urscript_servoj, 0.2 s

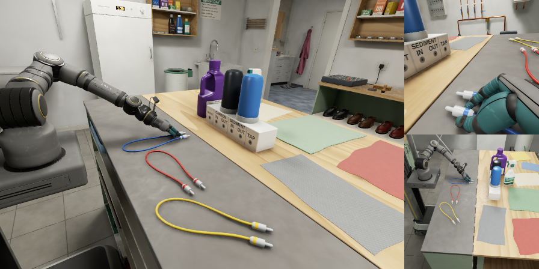R joints 101 -71 112 118 12 12 139, 537 7 870, 76 -2 -65, -2 -100 0, 4, tips 14 28 105, 13 54 106, 5 37 63. Torso joints 530. Base. Camera 164 -713 1248, 52 74 -42, 83 -55 5
servoj([1.7658, -1.2468, 1.9593, 2.0551, 0.2122, 0.2018, 2.4334])
rq_move(241)
set_thumb([0.014, 0.028, 0.105])
set_index([0.013, 0.054, 0.106])
set_middle([0.005, 0.037, 0.063])
set_torso([0.530])
set_base([0.000, 0.000, 0.0000])

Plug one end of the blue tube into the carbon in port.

servoj([1.7694, -1.2379, 1.9594, 2.0510, 0.2094, 0.2037, 2.4267])
rq_move(255)
set_thumb([0.013, 0.034, 0.104])
set_index([0.013, 0.047, 0.105])
set_middle([0.005, 0.036, 0.062])
set_base([0.000, 0.000, 0.0001])
